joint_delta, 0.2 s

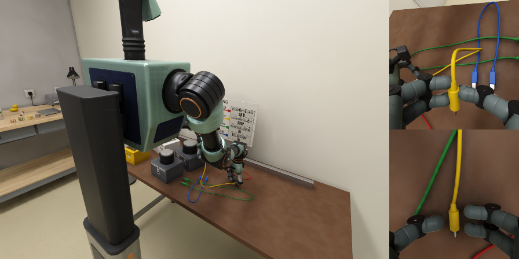R joints 28 -6 49 -6 -77 -51, 549 -174 13, 0 0 -100, 57 82 0, 22, tips 0 -20 129, 12 19 130, -12 19 130. L joints 41 -10 34 33 -96 -71, 508 -6 123, -38 -59 -71, -35 80 -48, 5, tips 0 12 128, 12 -10 130, -12 -11 130. Torso joints 885. Base. Camera -328 -513 717, 75 55 -38, 60 -80 2

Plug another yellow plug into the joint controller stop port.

R510500464500524499501t500500500i500500500m500500500 L501500499500500500495t500485491i500513492m500514492 B500500500
